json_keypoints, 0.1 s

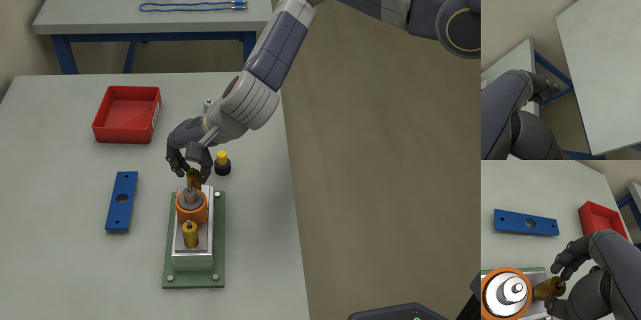R 525 -247 119, 0 0 -100, 72 -69 0, 26, tips 15 26 124, 24 67 126, 6 67 125, -10 40 66, -21 39 59. L 413 302 276, 0 0 -100, -100 0 0, 96, tips 15 12 123, 21 -106 124, 4 -106 125, -13 -107 122, -28 -104 102. Base. Camera 540 358 760, -12 -69 -71, -98 18 -1
{"right": {"points": [524.6, -247.2, 239.4, 508.3, -230.6, 119.4, 541.8, -262.9, 119.4], "thumb": [14.8, 25.8, 124.2], "index": [24.2, 67.4, 125.6], "middle": [6.2, 67.2, 125.4], "ring": [-9.8, 40.5, 65.7], "little": [-21.5, 39.3, 59.4]}, "left": {"points": [413.2, 302.3, 396.2, 355.3, 302.2, 276.1, 471.3, 302.3, 276.2], "thumb": [15.0, 12.0, 123.1], "index": [21.1, -105.7, 124.2], "middle": [4.0, -106.2, 125.3], "ring": [-12.5, -106.9, 121.5], "little": [-28.2, -104.4, 102.2]}, "base": [0.0, 0.0, 0.000]}

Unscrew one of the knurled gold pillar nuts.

{"right": {"points": [524.6, -246.7, 238.1, 516.3, -224.9, 118.0, 531.8, -269.3, 118.1], "thumb": [14.8, 25.8, 124.1], "index": [24.3, 66.7, 125.6], "middle": [6.1, 68.0, 125.5], "ring": [-9.8, 40.4, 65.3], "little": [-21.1, 38.5, 58.9]}, "left": {"points": [413.0, 302.5, 396.0, 355.2, 302.4, 275.9, 471.2, 302.5, 276.1]}, "base": [0.2, 0.1, 0.000]}
